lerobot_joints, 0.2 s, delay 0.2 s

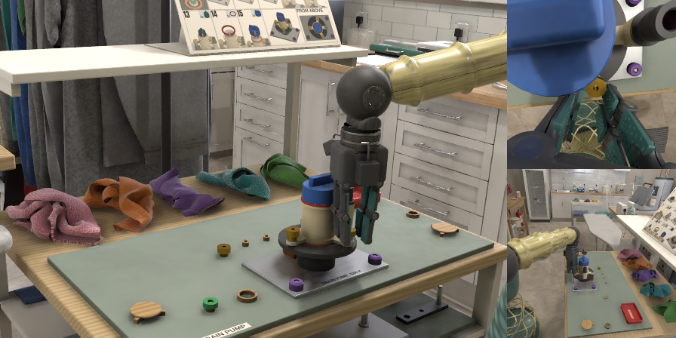R joints 152 51 44 127 -57 -77 91, 539 -230 107, 0 0 -100, -56 -83 1, 24. Torso joints 405. Camera -42 660 533, 64 -71 -30, -73 -68 3
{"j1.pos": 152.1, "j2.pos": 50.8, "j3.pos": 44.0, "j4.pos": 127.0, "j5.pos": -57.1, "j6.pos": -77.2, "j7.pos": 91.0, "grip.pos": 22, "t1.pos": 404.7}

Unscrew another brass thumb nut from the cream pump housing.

{"j1.pos": 146.9, "j2.pos": 55.6, "j3.pos": 50.8, "j4.pos": 127.1, "j5.pos": -60.2, "j6.pos": -82.6, "j7.pos": 45.5, "grip.pos": 14, "t1.pos": 404.7}
